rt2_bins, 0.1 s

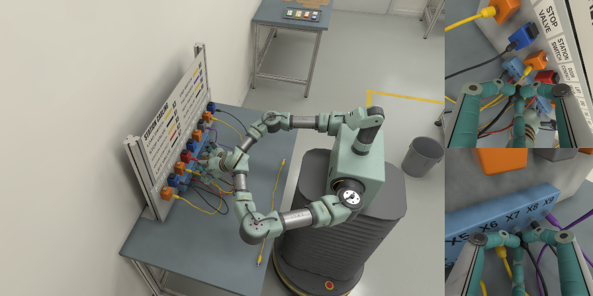R 720 -72 56, 73 -45 -51, -66 -63 -41, 9, tips 0 -7 129, 14 7 133, -13 6 133. L 647 163 209, 74 -7 -67, 66 -6 75, 11, tips 0 10 132, 14 -7 132, -13 -6 132. Base. Camera 265 911 1299, 23 -62 -75, -95 -31 -3

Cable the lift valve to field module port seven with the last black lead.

0 128 128 128 129 124 135 255 128 130 127 126 126 125 130 127 125 128 128 128 128 128 128 255 128 128 128 128 128 128 128 128 128 128 128 128
